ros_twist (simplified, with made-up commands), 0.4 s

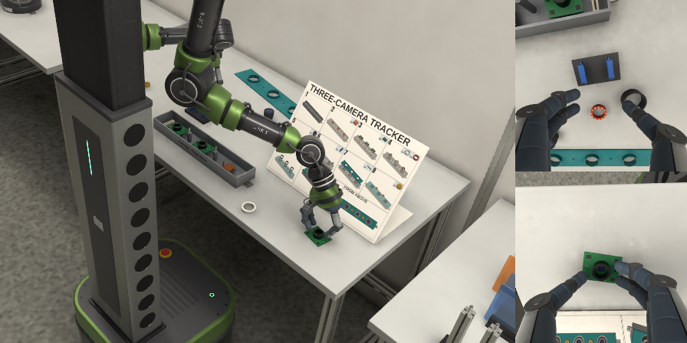R 205 -488 33, 0 0 -100, -7 100 0, 38, tips 0 -28 146, 12 27 147, -12 27 147. L 378 163 102, 0 0 -100, 26 97 0, 59, tips 0 39 146, 12 -37 147, -12 -38 147. Base. Camera -754 -1090 1123, 58 51 -63, 70 -71 8

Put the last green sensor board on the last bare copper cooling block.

right_twist: {linear: {x: -0.001, y: 0.000, z: -0.016}, angular: {x: 0.00, y: 0.01, z: 0.00}}
right_gripper: {position: 0.022}
right_thumb: {thumb_x: 0.000, thumb_y: 0.017, thumb_z: 0.000}
right_index: {index_x: 0.000, index_y: -0.014, index_z: 0.000}
right_middle: {middle_x: 0.000, middle_y: -0.015, middle_z: 0.000}
left_twist: {linear: {x: 0.000, y: 0.000, z: 0.000}, angular: {x: 0.00, y: 0.00, z: 0.00}}
left_gripper: {position: 0.060}
left_thumb: {thumb_x: 0.000, thumb_y: 0.000, thumb_z: 0.000}
left_index: {index_x: 0.000, index_y: 0.000, index_z: 0.000}
left_middle: {middle_x: 0.000, middle_y: 0.000, middle_z: 0.000}
cmd_vel: {linear: {x: 0.000, y: 0.000}, angular: {z: 0.000}}
